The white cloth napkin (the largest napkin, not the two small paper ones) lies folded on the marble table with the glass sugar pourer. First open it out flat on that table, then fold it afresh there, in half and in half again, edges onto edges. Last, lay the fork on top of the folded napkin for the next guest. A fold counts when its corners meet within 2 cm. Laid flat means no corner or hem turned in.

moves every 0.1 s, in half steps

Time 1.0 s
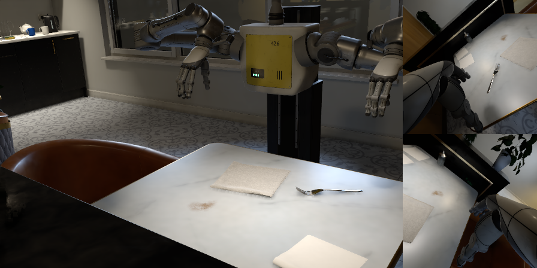C519 R493583599500600500437500422103t509490633i525612635m507613635r489613631e444543677 L624590545500600500563500578104t509510633i525388635m507387635r489387631e701584610

R499498502 L499498502
Li499500500m500502500
Li497500500m499521498r499511501
R500498504 L500496504i494500500m498547484r499545493
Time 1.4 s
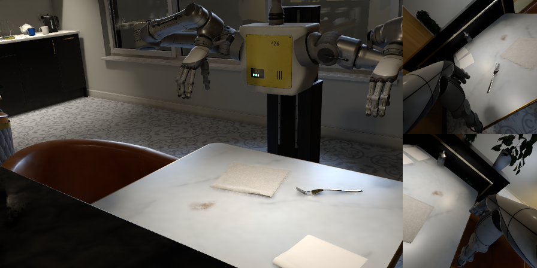C519 R493583599500600500438500422103t509490633i525612635m507613635r489613631e444543677 L623590545500600500563500578099t509510633i523388635m506403634r488396632e701584610

Li493500500m500557458r500563468
Lm501539455r501551444
Lm502515469r502522452
Lm501504488
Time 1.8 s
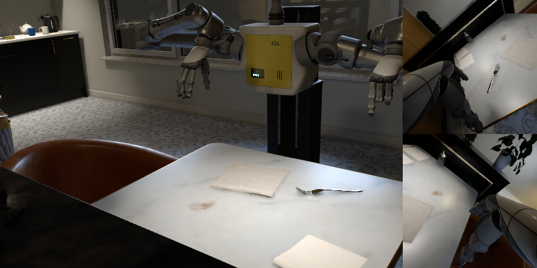C519 R493583599500600500437500422103t509490633i525612635m507613635r489613631e444543677 L624590545500600500563500578073t509510633i517389635m506452586r489457576e701584610

Lm500501493r500500492
Lm500500495r500500497
Ri499500500m500498500
Ri497500500m499479498r500489501
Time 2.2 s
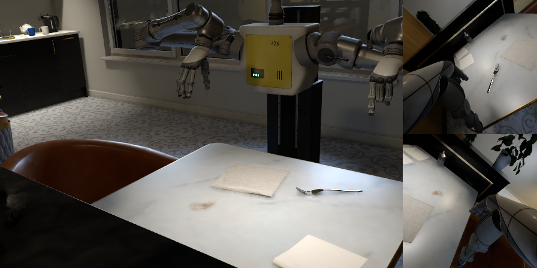C519 R493583599500600500437500422103t509490633i524612635m506611635r489613631e444543677 L624590545500600500563500578073t509510633i517389635m507453580r489457571e701584610

Ri494500500m498453484r499455493
Ri493500499m500443458r499437468
Rm501461455r500449443
Rm502484469r500478451
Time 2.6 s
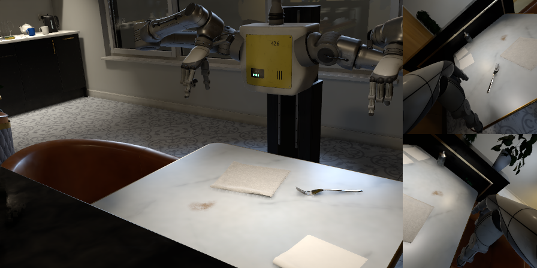C519 R493583599500600500437500422074t509490633i517612634m506549591r488543585e444543677 L624590545500600500563500578073t509510633i517389635m507453580r489457571e701584610

Rr501496479
Rm500499493r501500494
Rt500502501i499498501m500500495r501501497 Lt500498501i499501500
Rt501506501i500491502 L491500501t501494501i500504501
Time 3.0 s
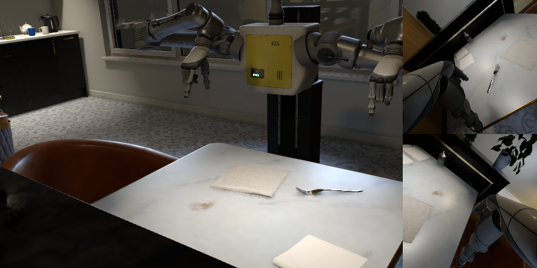C519 R493583599500600500437500422072t509491633i516611634m507547581r489544572e444543677 L623590545500600500563500578071t509509633i516392635m507453580r489457571e701584610

Rt501509500i500487501 L477504498t502491500i500506500
Rt501510500i500487500 L457510494t502490500i500507499
Ri500490499 L435516490t501494499i500507499
Ri500491500 L421520487497500501500t501495499i500507499
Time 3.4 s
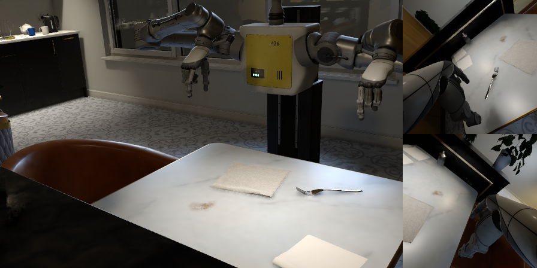C519 R493583599500600500437500422051t511503635i516594635m507547580r489544571e444543677 L613593543500600501563499578055t511498634i516402635m507453580r489457571e699580605

Rt501502498i500490500 L417522487t501493500i500509500
Rt501505500i500490500 L415522487t502491500i500510500
Rt501508500i500490500 L415522487t502490500i500510500
Rt502510500i500490500 L416522489t502489500i500510500
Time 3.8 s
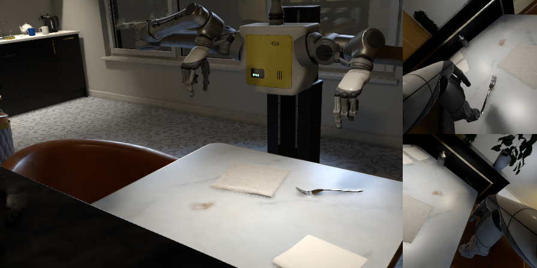C519 R493583599500600500437500422039t512509634i516581635m507547580r489544571e444543677 L596599539501600500563499578037t512487634i516414635m507453580r489457571e692570595

Rt502511500i500489500 L417524494497500503500t502489500i500511500e454488448
Rt502510500i500496500 L416526500t502491500i500511500
Rt502509500i500496500 L418530507t501493500i500504500
Rt501508500 L419532516499498504500t501493500i500504500
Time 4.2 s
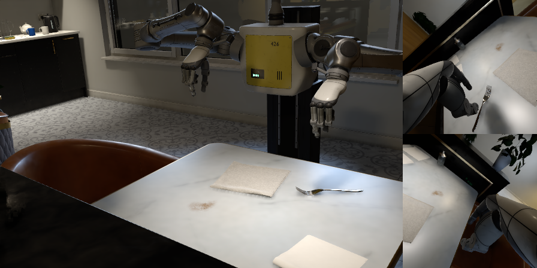C519 R493583599500600500437500422023t514521634i517574635m507547580r489544571e444543677 L579605539500600499562500578021t514476634i517424635m507453580r489457571e681570584

Rt502509500 L422536526499494504500t500503500i500502500
Rt500503500i500494499 L426538538499492502500t500491498i501515497m500500498r500500498
Rt501517496i503480494m500500497r500500497 L433538545497490501500t500500501i499501500m500500501r501500500
Rt500500501i500501500m500501500r500499500 L438538551497490501500t500497501i499499501m500500501r500500501
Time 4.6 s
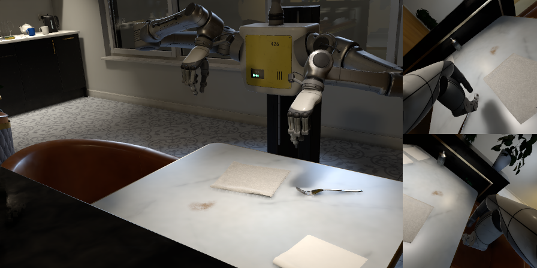C519 R493583599500600500437500422003t516534632i518560632m507547578r489544570e444543677 L564613546499600498557502582014t515472634i517431635m507453580r490457571e667584576

Rt499499500i499504501m500500501 L439540554499492502500t500497500i500502500m500500501r500500501
Rt499495502i498511503 L441540554500492500500t502480494i503519494m500500497r500499498
L442542555500492500500t500499500i500498500m499500500r500499500
L441540554500492500500m500500501r500500501
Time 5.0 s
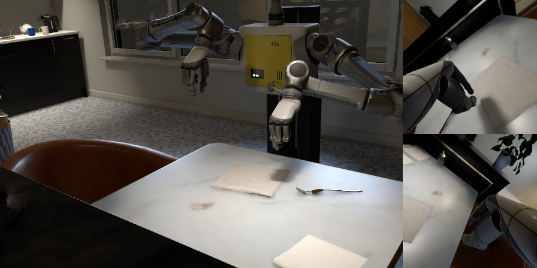C519 R493583599500600500437500422014t515529634i517571635m507547580r489543571e444543677 L552622557499600498552502585004t516464633i517436634m506453579r489456570e653597573

L441540554500492500500
L447542550500492500500
L457544546500494500500
L469544537
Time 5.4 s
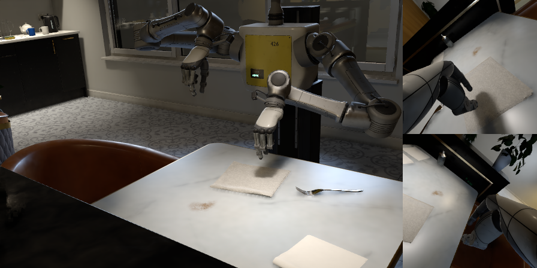C519 R493583599500600500437500422014t515529634i517572635m507547580r489543571e444543677 L542631567499600498548502588013t515470634i517429635m507453580r489457572e638608573

L478542530
L485534522500500500500
L490524515
L495514509
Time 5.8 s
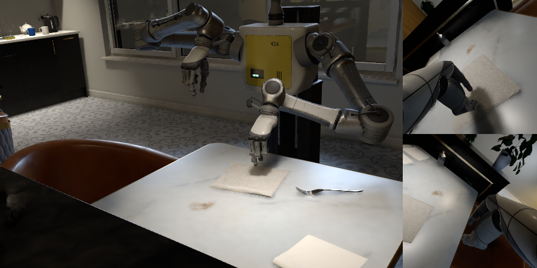C519 R493583599500600500437500422014t515529634i517572635m507547580r489543571e444543677 L539638571499600498547502588013t515470634i517429635m507453580r489457572e634614575

hold
hold
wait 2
L500496504
R500498504
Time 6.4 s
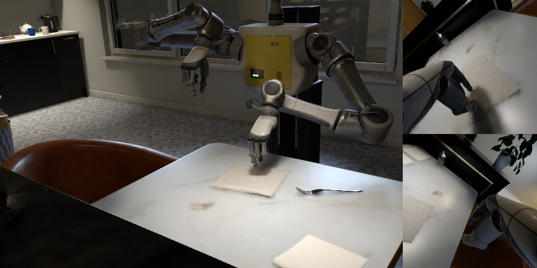C519 R493583599500600500437500422014t515529634i517572635m507547580r489543571e444543677 L539638571499600498547502588013t515470634i517429635m507453580r489457572e634614576

hold
hold
hold
L501500503
L501506503
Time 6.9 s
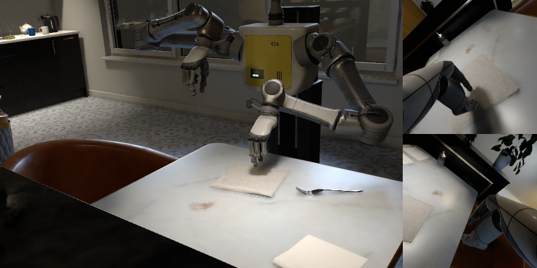C519 R493583600500600500437500422014t515529634i517572635m507547580r489543571e444543677 L539638571499600498547502588013t515470634i517429635m507453580r489457572e634614576

L499514502
L499518502
L501522503e505502504
L502522501
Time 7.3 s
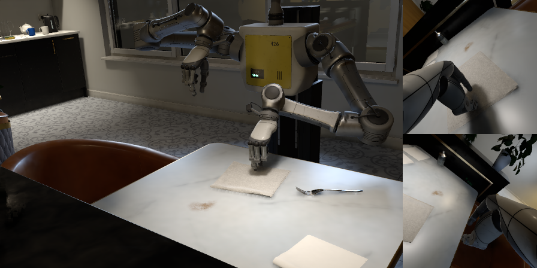C519 R493583600500600500437500422014t515529634i517572635m507547580r489543571e444543677 L539643571499600498548502588013t515470634i517429635m507453580r489457572e635615577

L500516500
L499510502
hold
L501502503
hold
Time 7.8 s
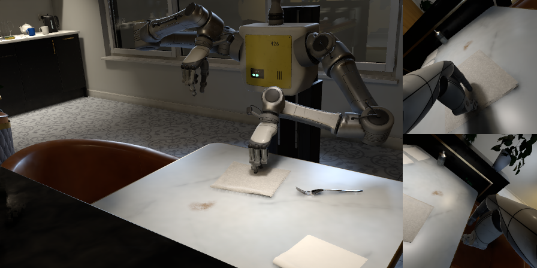C519 R493583600500600500437500422014t515529634i517572635m507547580r489543571e444543677 L539644571499600498547502588013t515470634i517429635m507453580r489457572e636616577

hold
Lt500498500i499501500
Lt501495500i500504500
hold
Lt501496500i501505500
Lt500496500i500505500
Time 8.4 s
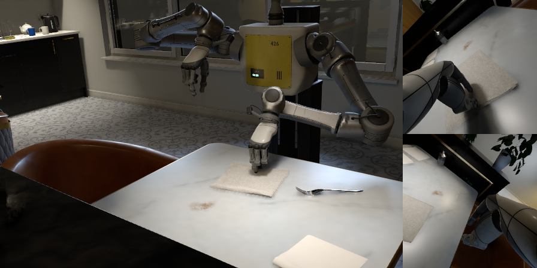C519 R493583600500600500437500422014t515529634i517572635m507547580r489543571e444543677 L539644571499600499547502588007t516466634i517432635m507453580r489457572e636616577

Li500505500
Lt500496500i500505500
Lt501496500i501505500
Lt501496500i501506500
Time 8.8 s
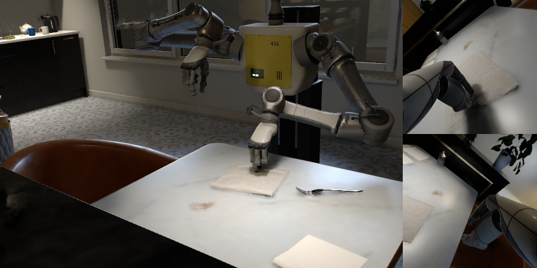C519 R493583600500600500437500422014t515529634i517572635m507547580r489543571e444543677 L539644571499600499547502588000t516462634i517438636m507453580r489457572e636616577

Lt501496500i501506500
Lt501495500i501507499
Lt501494500i501508498
Lt501490497i502513496r500500499
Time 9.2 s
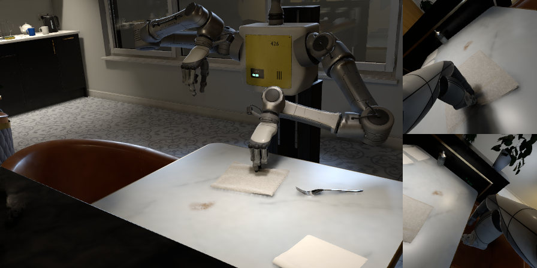C519 R493583600500600500437500422014t515529634i517572635m507547580r489543571e444543677 L539644571499600498547502588000t517461635i518441637m507453580r489457572e636616577

Lt503473489i505529487m500500497r500500497
Lt506460478i509540476
Lt506456474i509544471m500500496r500500497
Lt506456474m500500497r500500497
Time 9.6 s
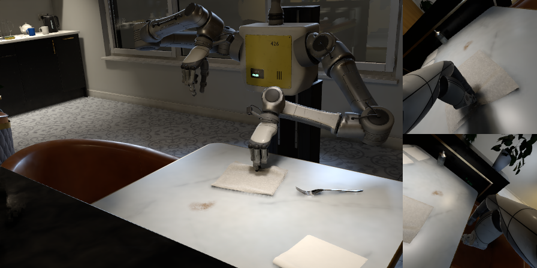C519 R493583600500600500437500422014t515529634i517572635m507547580r489543571e444543677 L539644571499600498547502588000t517459635i518445636m507453577r489456568e636616577

Lt506456475m500500497r500500497
Lt506456475i510543471m500500497r500500497
Lt506456475m500500497r500499497
Lt506456475m500500497r500499497
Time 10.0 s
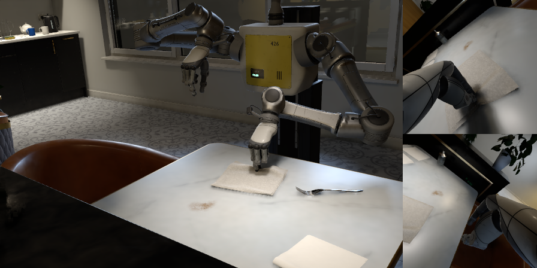C519 R493583600500600500437500422014t515529634i517572635m507547580r489543571e444543677 L539644571499600498547502588000t517459635i518445636m507453573r489456564e636616577

L501500503t506456474m500500497r500499497
L501496503t506456474m500500497
L499488502t506456474m500499497r500499498
L498476499t506456474
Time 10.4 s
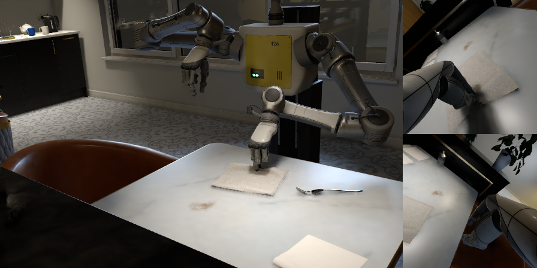C519 R493583599500600500437500422014t515529634i517572635m507547580r489543571e444543677 L539644571499600498547502588000t517459635i518445636m507452569r489455561e636616577

L497462497t506456475r500498499
L492446488t506456475
L486432480t506456475
L485426473t506456475
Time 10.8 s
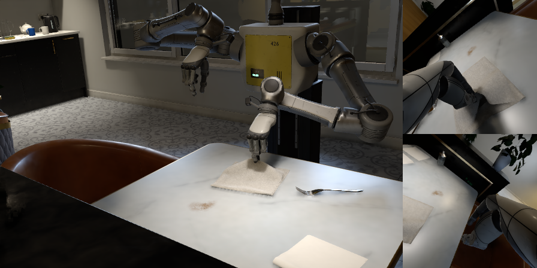C519 R493583600500600500437500422014t515529634i517572635m507547580r489543571e444543677 L537634568499600498547502588000t517459635i518445636m507452568r489453560e633611574

L487430473t506456475
L488446480t506456475e480466479
L492462488t506456475
L498480495t506456475
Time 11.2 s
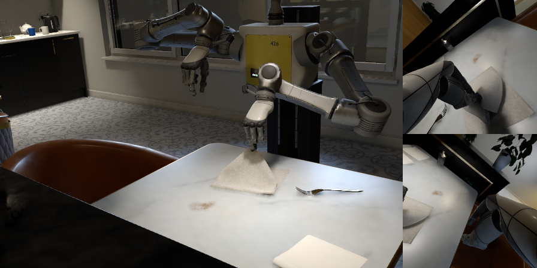C519 R493583599500600500437500422014t515529634i517572635m507547580r489543571e444543677 L535623563499600499547502588000t517459635i518445636m507452568r489453560e628605570

Lt506456475
L501498503t506456475
Lt506456475
Lt506456475
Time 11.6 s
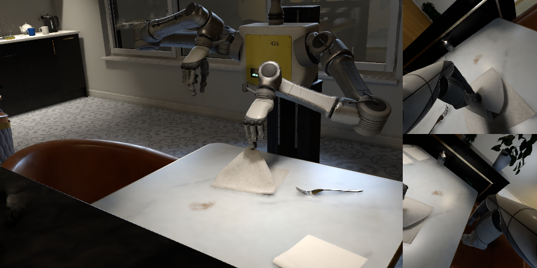C519 R493583600500600500437500422014t515529634i517572635m507547580r489543571e444543677 L535622563499600498547502588000t517459635i518445636m507452568r489453560e628604569

L499498502t506456475
Lt506456475
Lt506456475
Lt506456475
Lt506456475
Lt506456475
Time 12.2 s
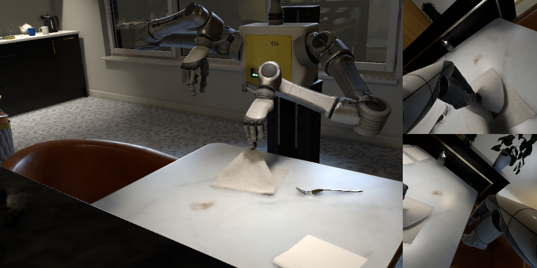C519 R493583600500600500437500422014t515529634i517572635m507547580r489543571e444543677 L534622563499600498547502588000t517459635i518445636m507452568r489453560e628604569

Lt506456475
Lt506456475
Lt506456475
Lt506456475
Lt506456475
Lt506456475
L497494501t506456475
R505504504500496500500 L492484493t506456475
R509512504500490500500 L486470480t506456475
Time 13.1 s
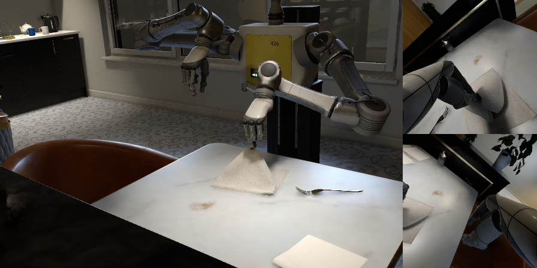C519 R493584600500600500438500421014t515529634i517572635m507547580r489543571e444543677 L534621562499600498547502588000t517459635i518445636m507452568r489453560e627604569

R514520503498482499500 L474452462t506456475
R518528505498478499500 L463440445t506456475
R521532506498476499500 L456446430t506456475
R524532505500474500500 L455462421t506456475
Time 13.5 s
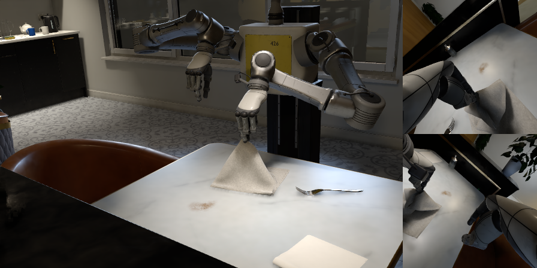C519 R497589600500600500450500413014t515529634i517572635m507547580r489543571e442547678 L527611551500600499548501588000t517459635i518445636m507452568r489453560e620596565

R523532502500474500500 L456476414t506456475
R523532502498476499500 L455488412t506456475
R522532504498476499500 L453502411t506456475e460478493
R524532505498474499500 L454518414t506456475
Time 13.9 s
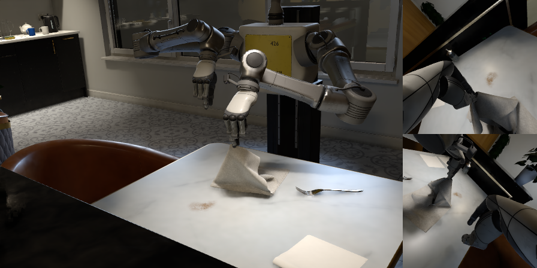C519 R501596600500600499467499406014t515529634i517572635m507547580r489543571e441552678 L517608533500600500548500588000t517459635i518445636m507452568r489453560e612591563

R524532505498474499500 L456534419t506456475
R522532504500476500500 L460550425t506456475
R522532504500476500500 L464560431t506456475
R524532505499474497500 L470566437t506456475
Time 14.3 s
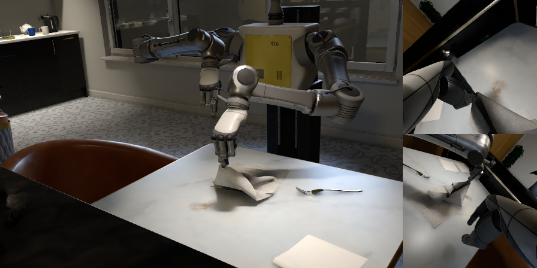C519 R506603600499600499484499401014t515529634i517572635m507547580r489543571e441558679 L508617516500600500548500588000t517459635i518445636m507452568r489453560e603591564

R524532505499474497500 L476564452t506456475
R522532504498474499500 L481558467t506456475
R522532504498474499500 L487556473t506456475
R522530504498476499500 L489554479t506456475
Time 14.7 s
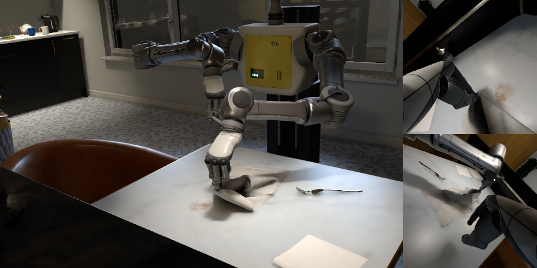C519 R511610601500600498503498400014t515529634i517572635m507547580r489543571e440563680 L504630508500600499548501588000t517459635i518445636m507452568r489453560e597594566

R518522503500482500500 L491544484t506456475
R512514502500488500500 L495528492t506456475
L499512497t506456475
L501504503t506456475
